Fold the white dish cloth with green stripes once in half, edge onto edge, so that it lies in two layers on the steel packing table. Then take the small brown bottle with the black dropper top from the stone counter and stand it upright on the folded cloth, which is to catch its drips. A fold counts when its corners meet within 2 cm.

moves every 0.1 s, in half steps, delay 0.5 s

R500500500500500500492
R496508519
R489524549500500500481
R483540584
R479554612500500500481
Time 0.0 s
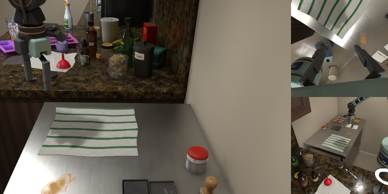C527 R431590440500600500576500435080e352478445

R476562624500502500500
R475566630500502500488
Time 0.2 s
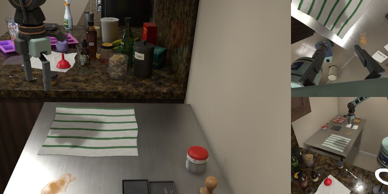C527 R431590440500600500576500435080e352478445

R473568630
R474570628500502500490
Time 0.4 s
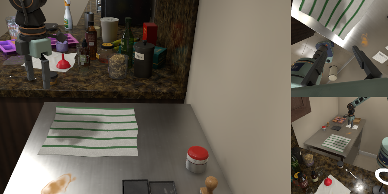C527 R430592444500600500576500435061e352478445

R475576626
R477580623
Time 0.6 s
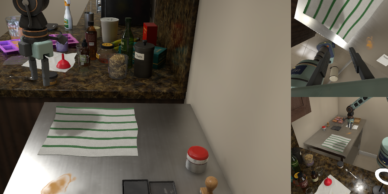C527 R429596453500600500576500435050e353479449

R478588618
R477594611
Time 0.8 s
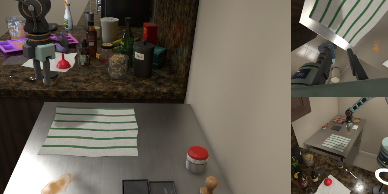C527 R427602464500600500576500435037e355480453

R480594597
R484588578
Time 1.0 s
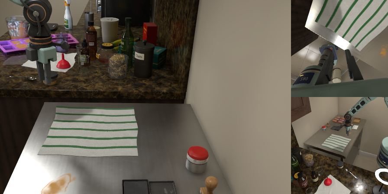C527 R425607474500600500575500434027e357482459

R490568551501502498500
R494540527
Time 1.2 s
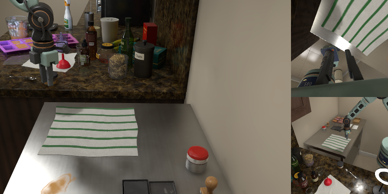C527 R423614484500600500575500434027e360485464

hold
hold
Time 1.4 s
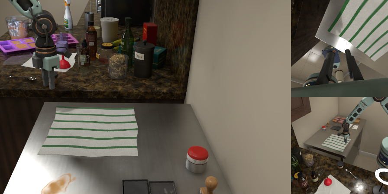C527 R422622493500600499575500434027e363489470

hold
R504522509
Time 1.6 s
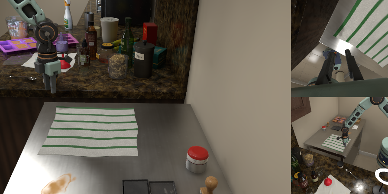C527 R420629499500600499575500434027e366493476

R511544518
R515564522
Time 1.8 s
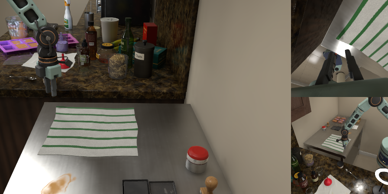C527 R420633501500600500575500433027e368496478

R515568522
R510558515500502500500
R507546508
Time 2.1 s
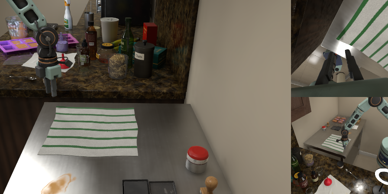C527 R420633501500600500575500433027e368496479

R504538505
R501532503
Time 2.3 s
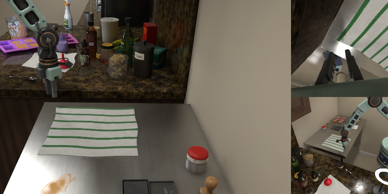C527 R420635502500600500575500433027e370498480

R501522503
hold
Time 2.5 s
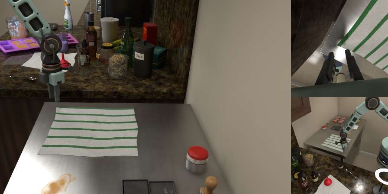C527 R422641504500600500575500433027e372503482

hold
hold
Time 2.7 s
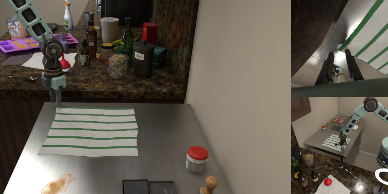C527 R423645505500600500574500433027e374507483

R501512498501498503494
R503512495501498503489
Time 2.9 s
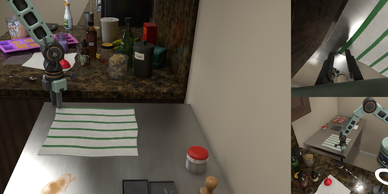C527 R423648506500600500574500433027e376509484

R505512496
R506512494502500501500
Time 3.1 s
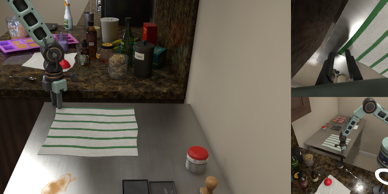C527 R423648506501600500574499433026e376509484

hold
R501508498502500501500
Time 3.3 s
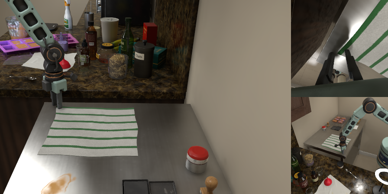C527 R423648506501600499574499433026e376509484

R501506498505500507500
R498506499509500512500
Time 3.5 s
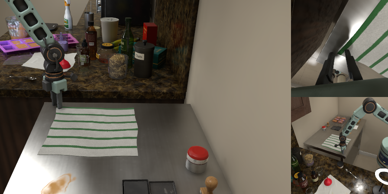C527 R423648505501600499574499433026e376509484

R498506499511500513500
R498506499512500511496
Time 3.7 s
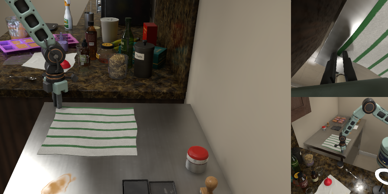C527 R424649505500600500574500433015e376510484

R498506499509500509500
R499508497509500509500
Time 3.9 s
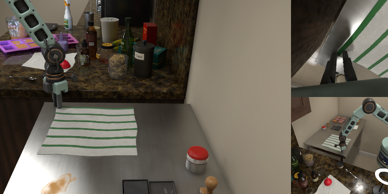C527 R424649505500600500574500433014e377510483

R501508498507500508500
R498506499505500507497
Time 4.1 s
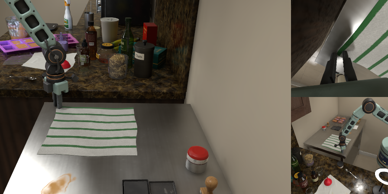C527 R424649505498600502574503433014e378510481

R501508498
R501504498503500504507
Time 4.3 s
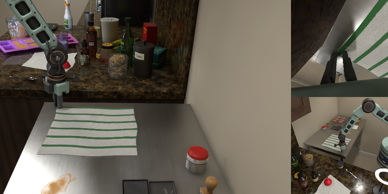C527 R424649505495600505574507433014e379511478

R502506497500500500500
R503506495499500497500
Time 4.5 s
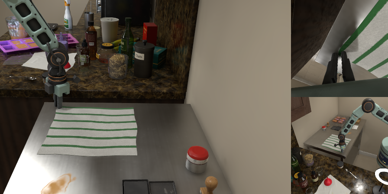C527 R424649505492599507574511434009e381512474

R502508497
R501506498498500499495
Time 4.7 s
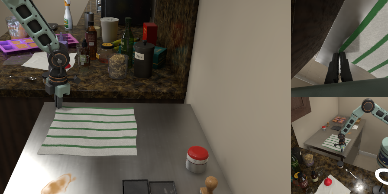C527 R424650505491599508574513434002e381513474

hold
hold
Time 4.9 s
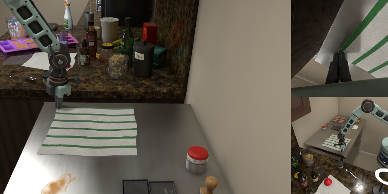C527 R424650505490599509574514434002e382513473

R500508500500500500500
R498506499
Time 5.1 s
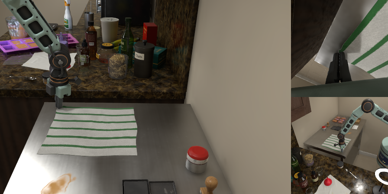C527 R424650505490599509574513434002e381513473

hold
hold
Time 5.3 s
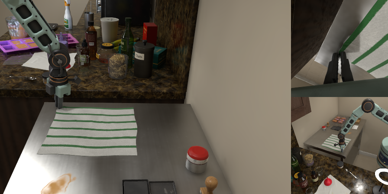C527 R424649505491599508574512434006e381513474

R516492488500508500500
R537478475499516502500
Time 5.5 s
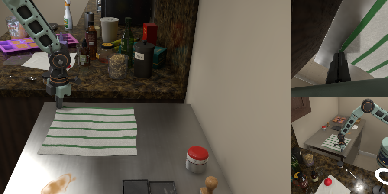C527 R425650504491599508574512434001e381513474

R563460462497526501500
R575448455497530501500
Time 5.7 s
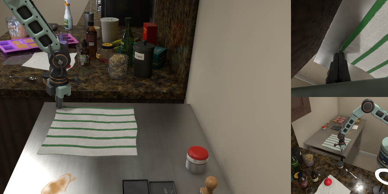C527 R425650504491599508574512434000e381513474

R572448458498530499500
R561456465498524499500
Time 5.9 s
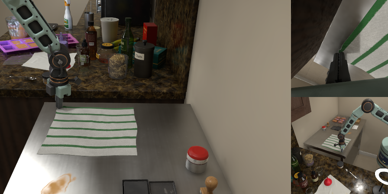C527 R425650504491599508574512434000e381513474

R540472474498516499500
R520484488
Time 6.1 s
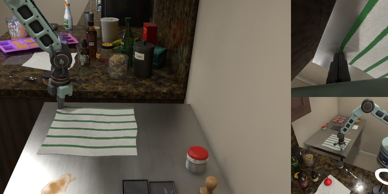C527 R428648502491599508570512430000e381513473

hold
hold
